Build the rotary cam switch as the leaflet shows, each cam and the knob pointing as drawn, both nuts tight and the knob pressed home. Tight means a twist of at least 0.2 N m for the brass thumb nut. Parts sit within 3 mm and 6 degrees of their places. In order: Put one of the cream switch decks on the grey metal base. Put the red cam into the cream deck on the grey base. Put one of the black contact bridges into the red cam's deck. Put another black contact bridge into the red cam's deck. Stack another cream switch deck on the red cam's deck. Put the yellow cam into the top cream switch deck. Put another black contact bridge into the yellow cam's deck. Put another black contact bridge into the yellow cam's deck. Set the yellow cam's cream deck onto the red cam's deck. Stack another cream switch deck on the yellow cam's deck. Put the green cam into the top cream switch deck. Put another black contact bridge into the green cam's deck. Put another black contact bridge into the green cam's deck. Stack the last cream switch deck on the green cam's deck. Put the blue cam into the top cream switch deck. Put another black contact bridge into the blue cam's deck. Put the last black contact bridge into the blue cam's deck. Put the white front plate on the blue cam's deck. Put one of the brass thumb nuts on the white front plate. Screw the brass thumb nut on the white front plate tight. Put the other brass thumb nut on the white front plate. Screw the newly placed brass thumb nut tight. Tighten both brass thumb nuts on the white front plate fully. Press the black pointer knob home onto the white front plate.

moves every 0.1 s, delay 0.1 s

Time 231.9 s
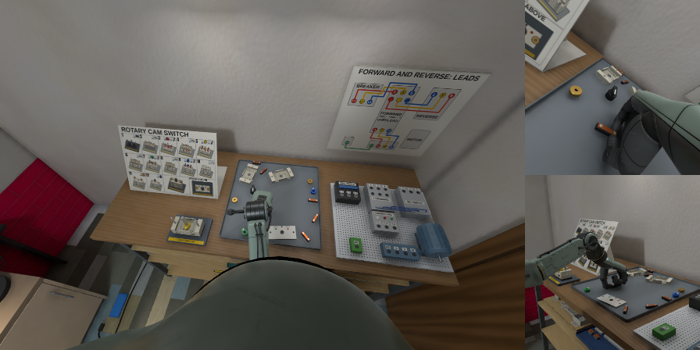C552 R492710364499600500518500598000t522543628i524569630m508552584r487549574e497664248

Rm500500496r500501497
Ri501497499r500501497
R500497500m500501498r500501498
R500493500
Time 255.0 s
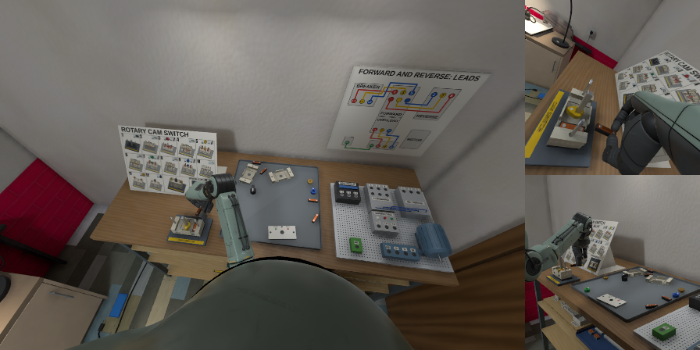C552 R429694361497600499410498543000t523543628i524570631m508553578r486550570e487659274

R478500502500488501500
R482501497501493501500
R485502493
R487503488t501502499
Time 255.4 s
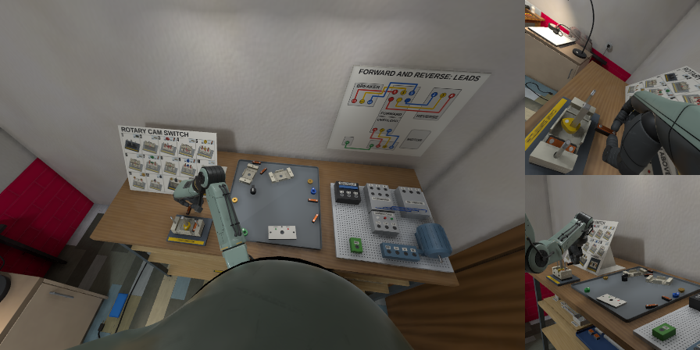C552 R420694361497600499404497529000t523543628i524570631m508553578r486550570e484657278

R488503486t500501500i500497499m500500501r500500501
R490503489m500500502r500500502
R492502492m500499503
R496501496t500502499r500499502
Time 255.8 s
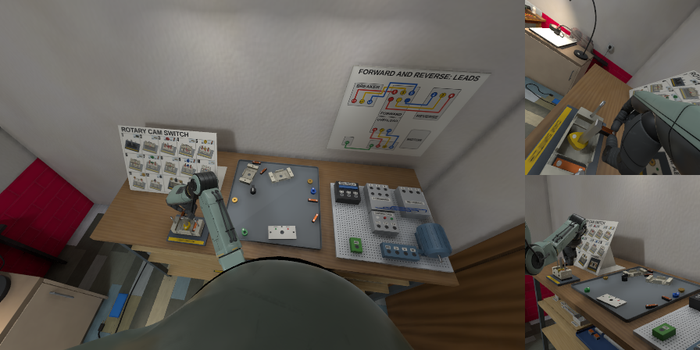C552 R415696356497600500405497530000t523543629i524569631m508553580r486550571e483659275

hold
hold
R500500499502501497500
R500500499505501495500
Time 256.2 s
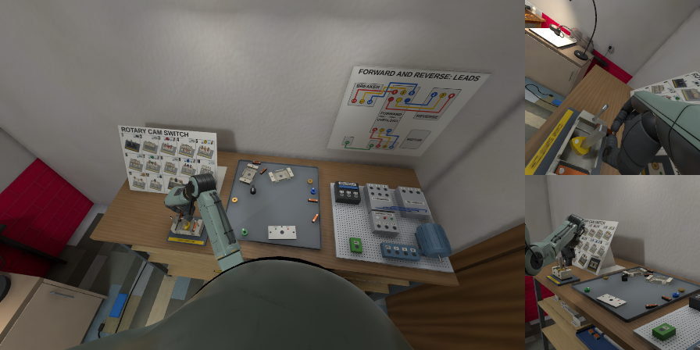C552 R414696355497600500405497530000t523543629i524569631m508552581r487549572e483659274

R499501498507501495500
R499503498508501496500
R500503499508501497500
R500503499507500498500
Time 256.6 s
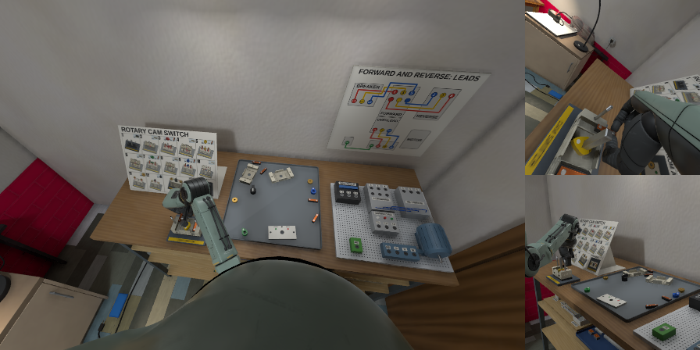C552 R414697355505599510405501531000t523542629i524569631m508552581r487549572e483660270

R499502499505500499500
hold
R500501500
hold
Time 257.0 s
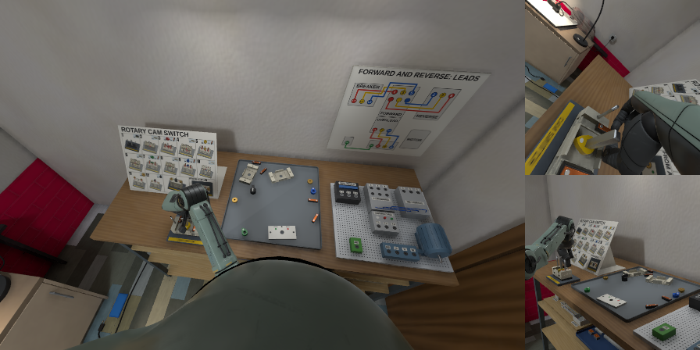C552 R414697355506598516405500532000t523542629i524569631m508552581r487549572e484661268

hold
hold
R500501499501499500500
R500501499501497500500
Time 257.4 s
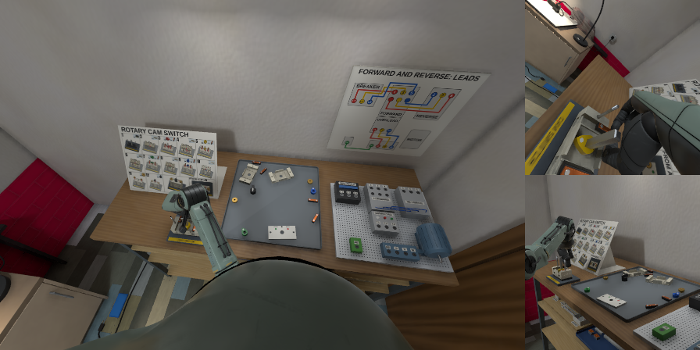C552 R414697355506598516405500531000t523542629i524569631m508552581r487549572e484661267

R500501500500496500500
R500500500499495500500
R499500499499494500500
R499501499499494500500
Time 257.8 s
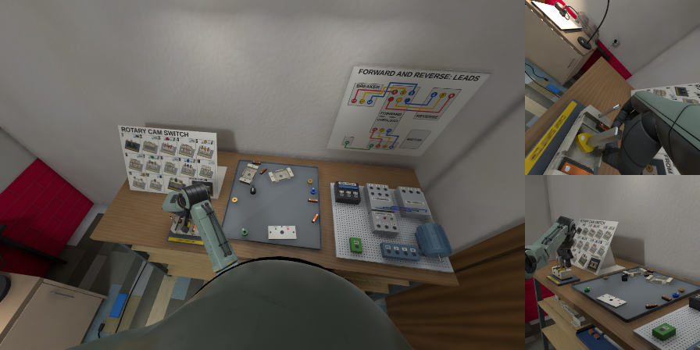C552 R414698355505598517403500526000t523543629i524569631m508552581r487549572e484660268

R500500498499495500500
R500500498499495500500
R500500499498496500500
R500500500499497500500
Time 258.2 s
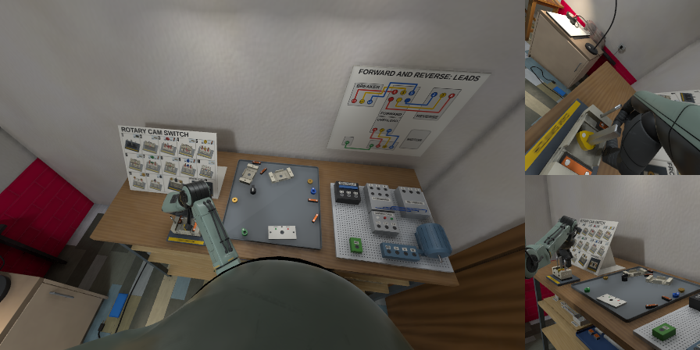C552 R413698354503599516401501517000t523543629i524569631m508552581r487549572e483660271

hold
hold
R501499501499501500500
R501499502498501501500
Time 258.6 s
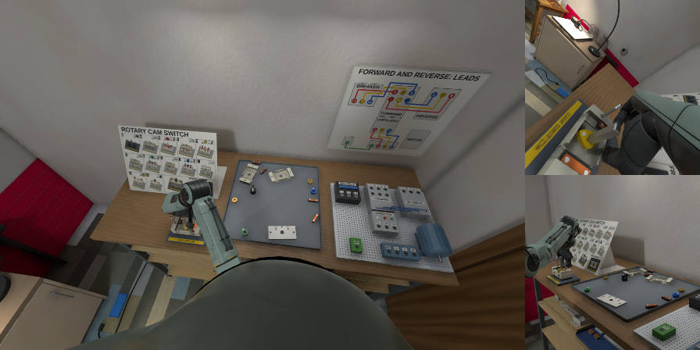C552 R413698354503599515401501515000t523543629i524569631m508552581r487549572e483660271

R501498505497501501500
R501498507497500500500
R501499510496500500500
R501500511496501501500
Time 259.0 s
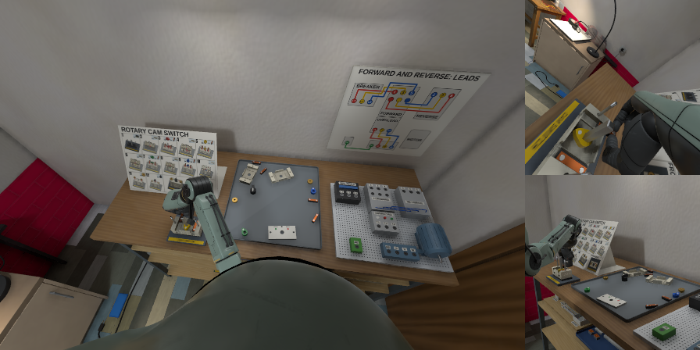C552 R414697356502599511401500516000t523542629i524569631m508552581r487549572e482659274

R502501511496501501500
R502502511496501501500
R501506508
R500510504498500500500
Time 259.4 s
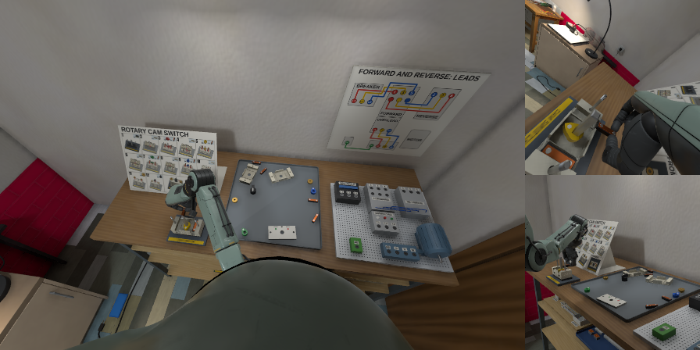C552 R414698361501600504402500517000t523542629i524569631m508552581r487549572e481656280

R500511501
R500511500
R501512499
R500511499
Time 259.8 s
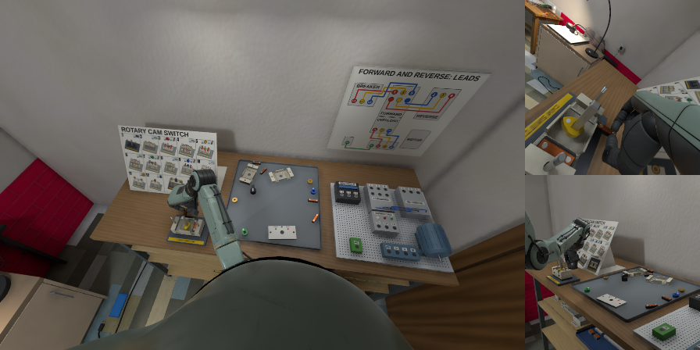C552 R414703361501600502401501517000t523542629i524569631m508552581r487549572e481656281

R500509499
R500506499
R500504499
hold
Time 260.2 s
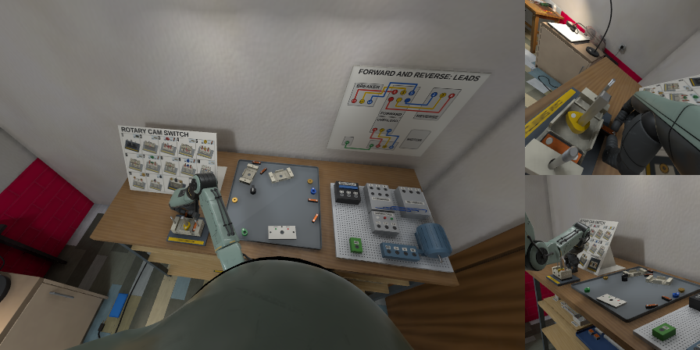C552 R414707361501600503401501517000t523542629i524569631m508552581r486549572e481656280

hold
hold
R500501500
Ri500498499m500500501
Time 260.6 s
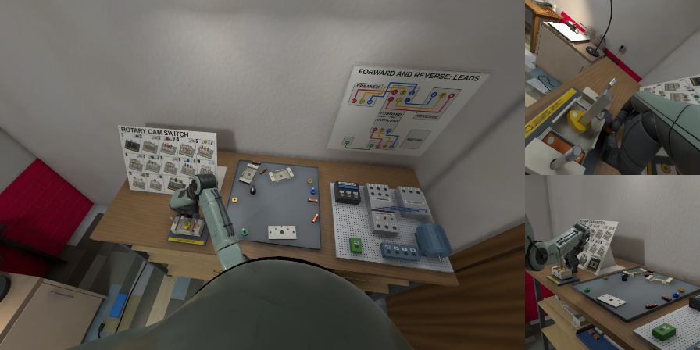C552 R414707361501600503401501517000t523542629i524569631m508552581r487549572e481656280

Rt500501500i500499500m500500501
Rt500499500i500501500m500500499
Rm500500499
Rt500499500i500501500
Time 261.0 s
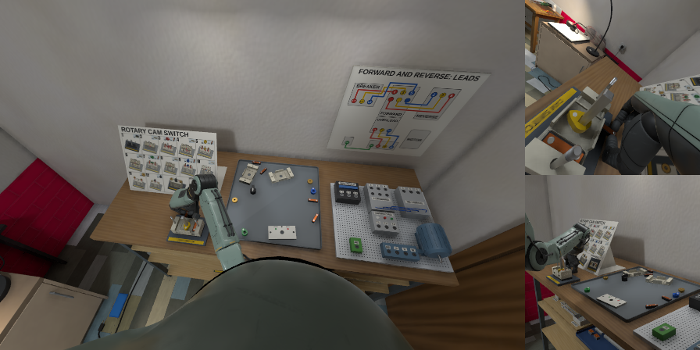C552 R414707361501600503401501517000t523542629i524570631m508552582r486549572e481656280

Rt500499500i500501500
Rt500496500i499503500
Rt500496500i499504500
Rt500497500m500500502r500500502
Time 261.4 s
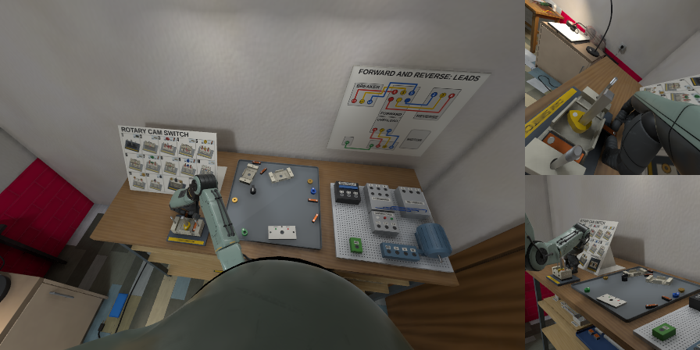C552 R414707361501600503401501517004t523539629i524572631m508552581r486549572e481656280

Rt500499500m500500505r500499504
Ri500501499m500500507r500499505
Rr500499505
Rt500501500
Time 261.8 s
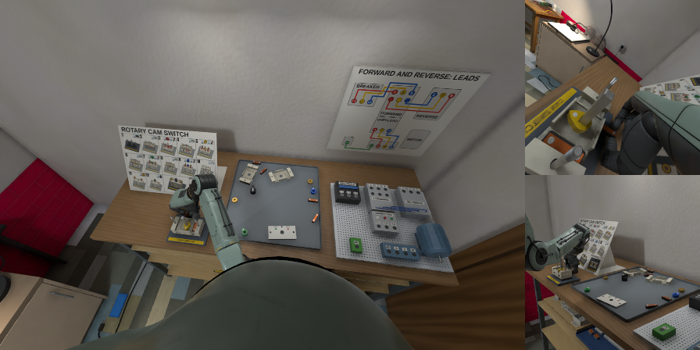C552 R414707361501600503401501517007t523537629i524575631m508552587r487548577e481656280

Rm500500502r500500502
hold
hold
R500500501498498501500
R500500502496497501500
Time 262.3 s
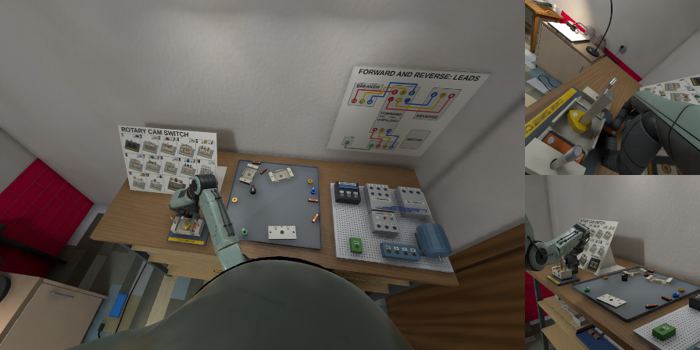C552 R414707361501600503401501517006t523538629i524575630m508552589r487548579e481656280

R500500502497498501500
hold
hold
hold
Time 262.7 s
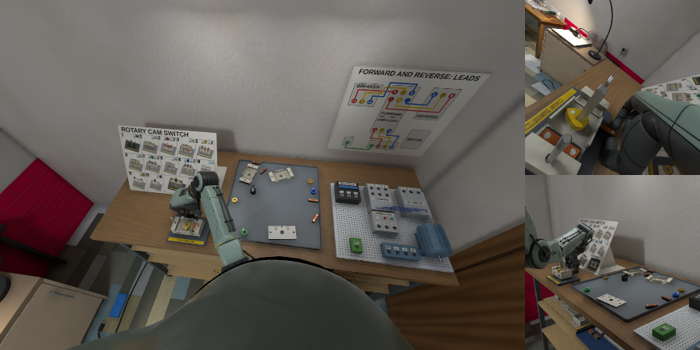C552 R414708361499600499401500514006t523538629i524575630m508552589r487548579e481655283

hold
Rt499501500i500499500
Rt499504500i500495500
hold
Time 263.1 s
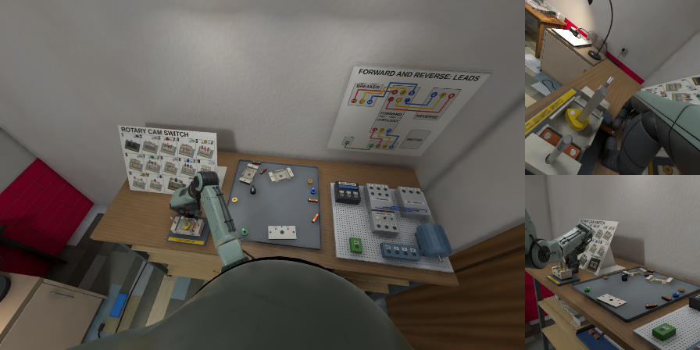C552 R414707361499600499401500514006t523538629i524575630m508552589r487548579e480655283

Ri500495500
Rt500503500i500495500
hold
Rt500500499i500499499
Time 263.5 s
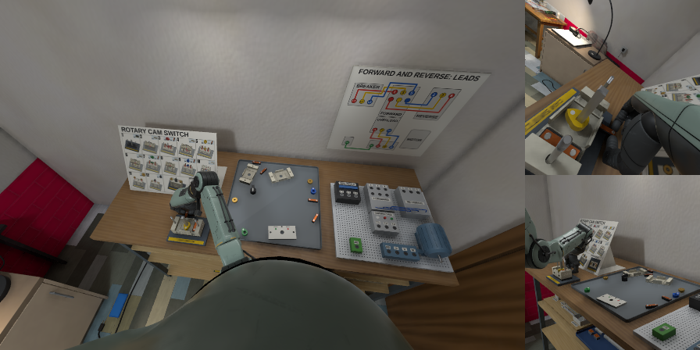C552 R414707361499600499401500514000t522542629i524570631m508552589r487548579e480655283

Rt501502498i501498498m500500497r500501497
Rm500500496r500500496
Rt501504499i501496499
Rm500500496r500500497
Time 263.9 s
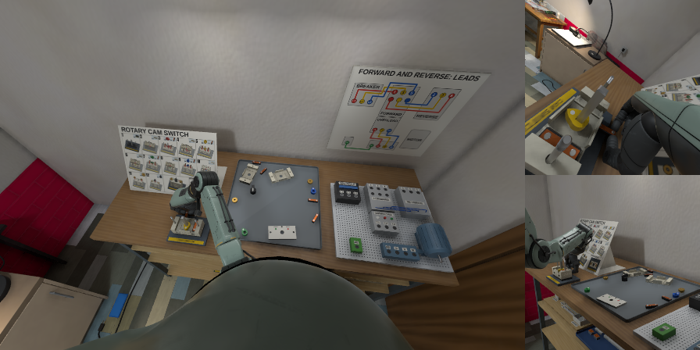C552 R414707361499600499401500514000t522542628i525569630m508552586r487549576e481655283

Rm500500496r500500497
Rm500500496r500500497
Rm500500496r500501497
hold
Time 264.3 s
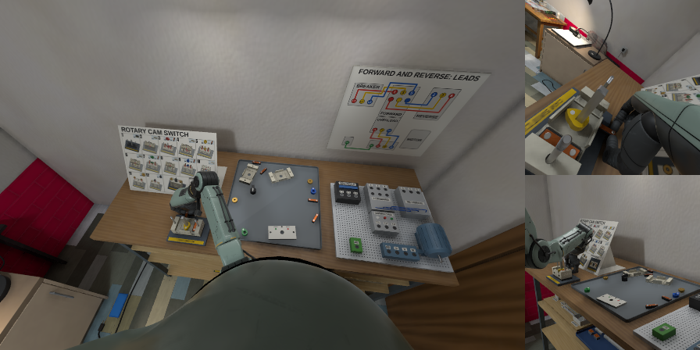C552 R414707361499600499401500514000t522542629i525569631m508552582r487548573e480655283

Rm500501497r500501498
R500498500502500499500r500501498
R500495500504500499500
R500493500503500499500
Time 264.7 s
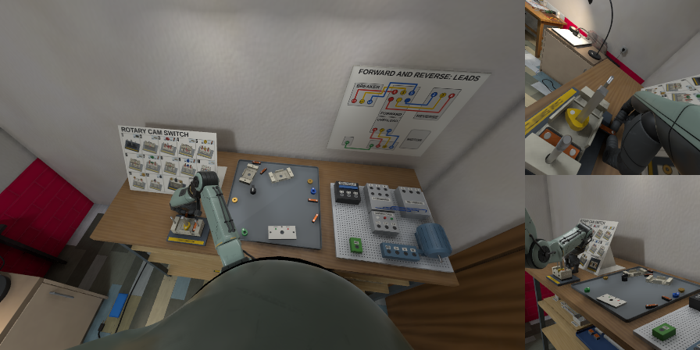C552 R414707361500600500401500514000t522542629i525569631m508553578r486550570e480655282

R501493501
R501492501500501500500
R501491501500502500500
R500489500
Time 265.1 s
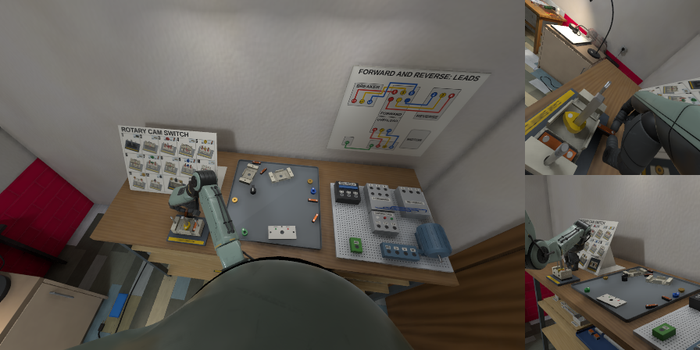C552 R414704362501600503401500515000t522542629i525569631m508553578r486550570e481656282

R500488500501501500500
R500489499502501500500
R500491497502501499500
R499493495502501499500
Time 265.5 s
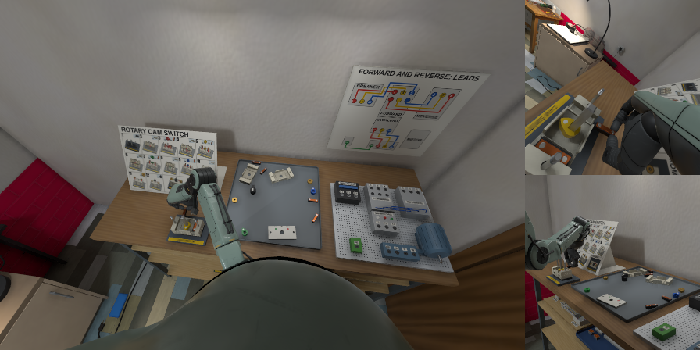C552 R414699362501600505401500517000t522542629i525569631m508553578r486550570e481656281

R499495493502501500500
R499498491502500500500
R499499489502500499500
R499500490502500499500
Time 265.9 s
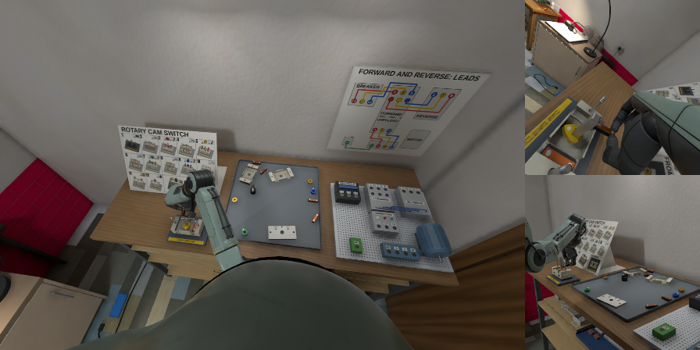C552 R414697358502600508402500518000t522542629i525569631m508553578r486550570e482658276

R499501493503500500500
R499502494
R499501495
hold
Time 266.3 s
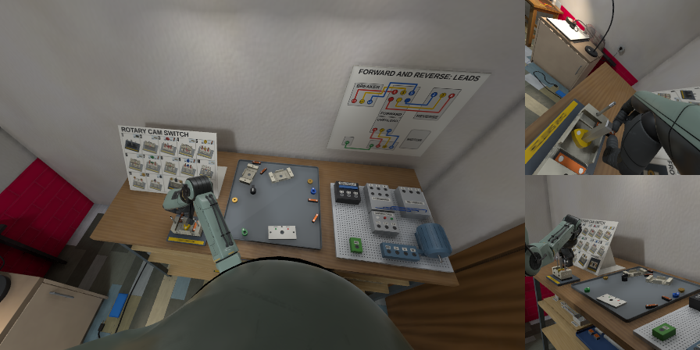C552 R414697355502599511402500518000t522542629i525569631m508553578r486550570e482659273

hold
hold
R500501499
R500502498
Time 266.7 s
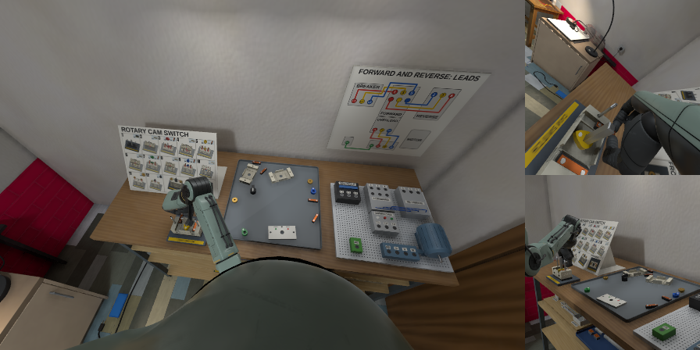C552 R414697355502599511402500518000t522542629i525569631m508553578r486550570e483659273

R500502498
R500502498
hold
hold
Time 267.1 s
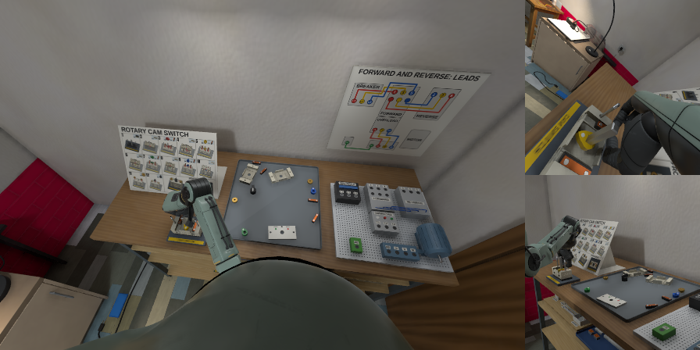C552 R413698354502599511402500518000t522542629i525569631m508553578r486550570e483659272

R500500499
hold
hold
hold
Rt500501499i500498499
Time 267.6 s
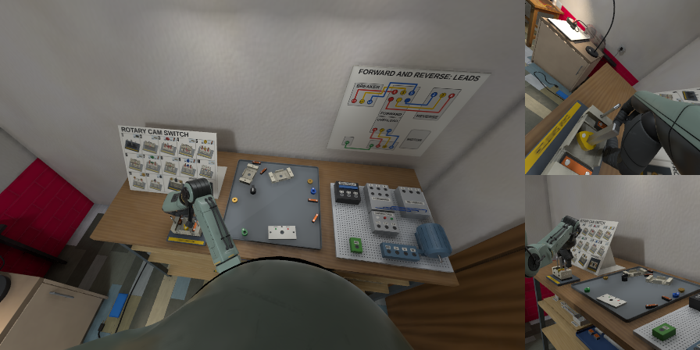C552 R413698354502599511402500518000t522542629i525569631m508553578r486550570e483659272

Rt499500500i500499500
Rt500499500i500501500
hold
Rt501499500i500502500
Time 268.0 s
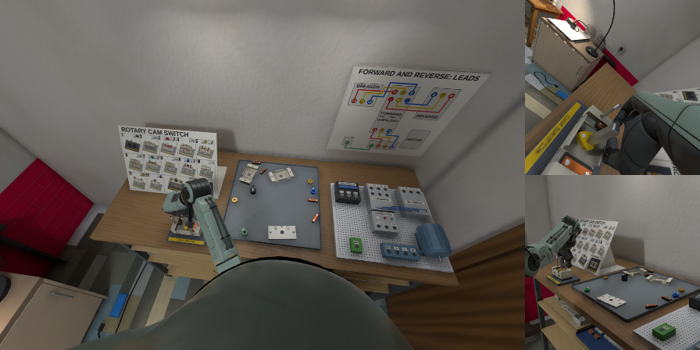C552 R413698354502599511402500518001t522541629i525570631m508553578r486550570e483659272

Rt500499500
Rt500494500i499506500m500500501r500500501
Rt500494500i499507500m500499506r500499505
Rt500496500m500500507r500499506
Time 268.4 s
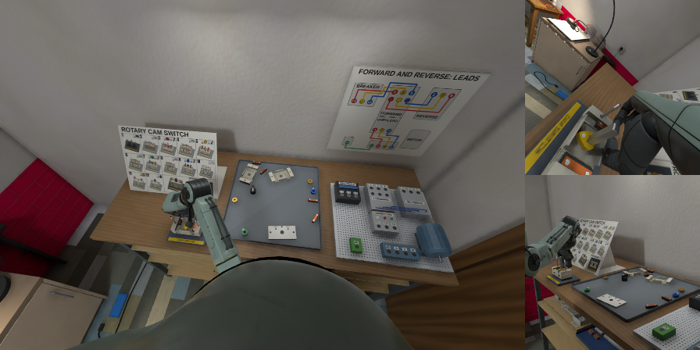C552 R413698354502599511402500518006t522538629i524573631m508553578r486550570e483659272

Rm500500507r500499506
Ri500500499m500500506r500499505
Rr500499504
hold
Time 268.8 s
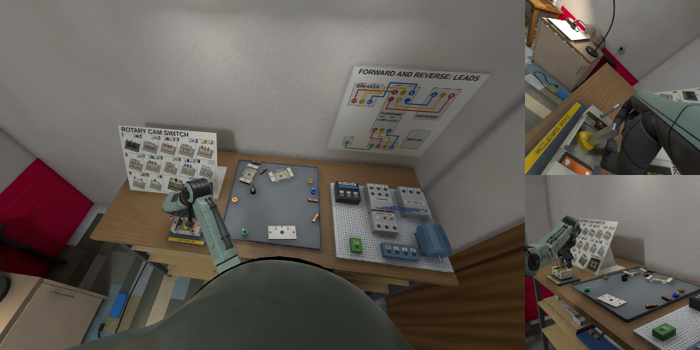C552 R413698354502599511402500518010t522536629i524577631m508552588r487549578e483659272

hold
R501499502t500497500i499504500m500500501
R501498503500499500500t500498500i499502500
R501497505499498500500t500495500i499505500
R501497506498498500500t500498500i500501500
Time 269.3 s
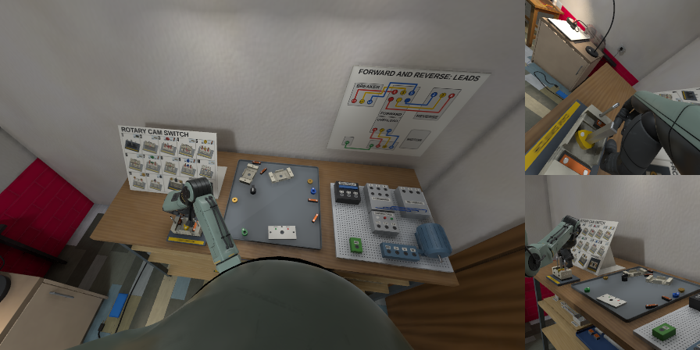C552 R414697355502599511401500517013t522534629i523579630m508552589r487548579e482659273

R503495506497498500500t500495500i499504500
R507493505497497500500t500498500i500501500
R511492504496496501500t500495500i499505500
R513492503496496501500t500499500i500502500
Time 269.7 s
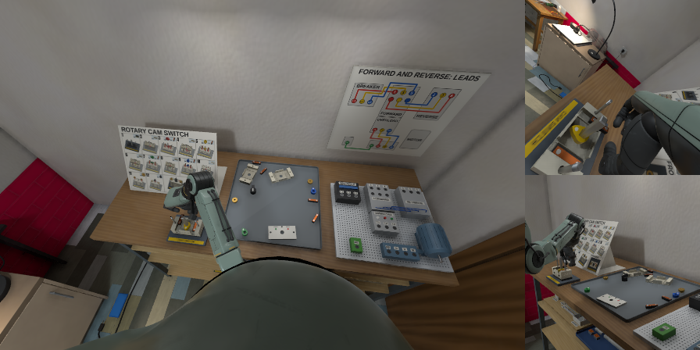C552 R415696357502600508401501514019t522529629i523583630m508552590r487548579e482658277

R515493501496496500500t500496500i499505500
R516495499496496500500t500499500i500501500
R515497498496497500500t500495500i500504500
R513499498497498500500t500498500i500501500
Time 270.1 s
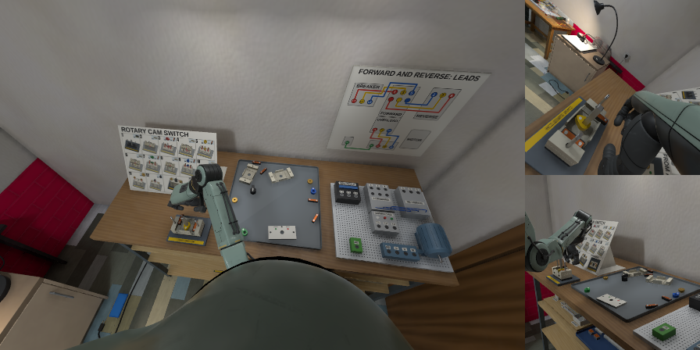C552 R422693357500600502400500507024t522526629i522587630m508552590r487548579e483657280

R511500498t499495502i499504502
R508501499499499500500t498494508i498506508
Rt497491513i498506511
R501500500t498490516i498510516
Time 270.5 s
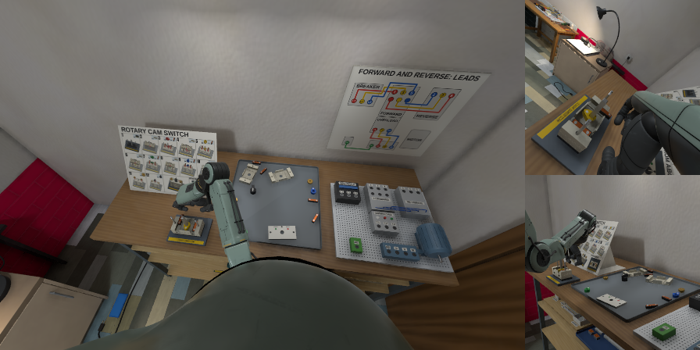C552 R426692356500600499400500505032t521521632i521591634m508552590r487548579e485657280

Rt502490512
Rt502491507i500506506
Ri500505501
hold
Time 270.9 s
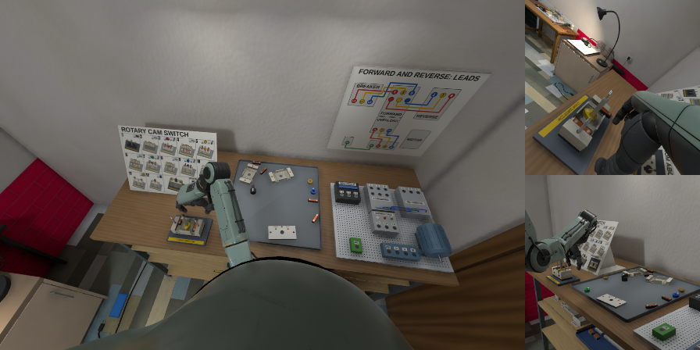C552 R427693356500600499400500505050t521508648i519602649m508552590r487548579e485657281

Rt499499500
Rt498499499
hold
hold
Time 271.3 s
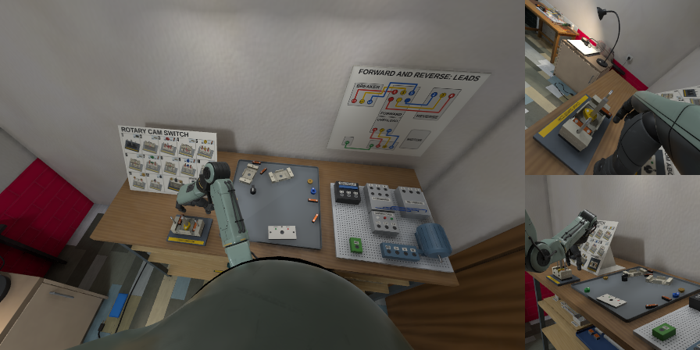C552 R427693356500600499400500505055t519506649i519606649m508552590r487548579e485657281

hold
R499500498
R499500497
R499500496
R499500495
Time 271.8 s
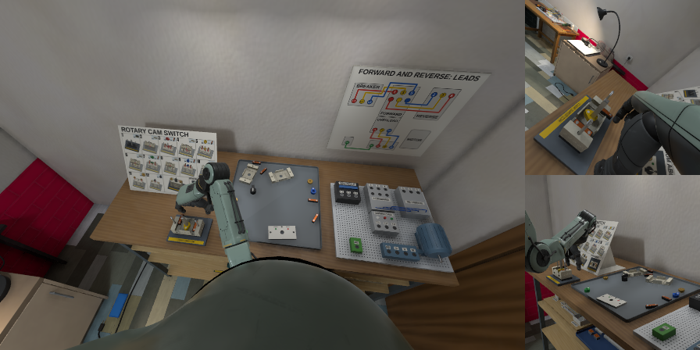C552 R426692355500600499400500505055t519505648i519606649m508552590r487548579e485657280

R500500494
R500500494
R499499494
R499499495
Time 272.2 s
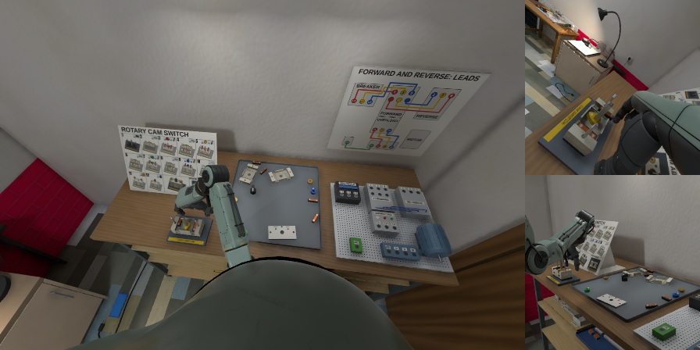C552 R426692352500600499400500505055t519505648i519606649m508552590r487548579e485658278

R500499495
R500499495
R500500495
R499500496
